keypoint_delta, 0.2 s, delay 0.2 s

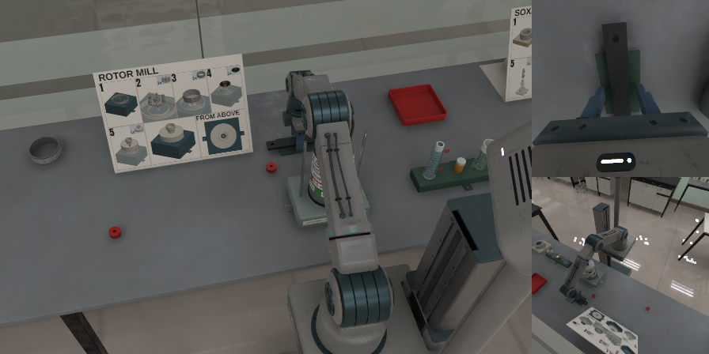R 97 1209 1117, 0 100 0, 21 -1 -98, 52. Base. Camera 1238, 0 78 62, 100 0 0

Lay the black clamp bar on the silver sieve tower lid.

R500504500 B500500500
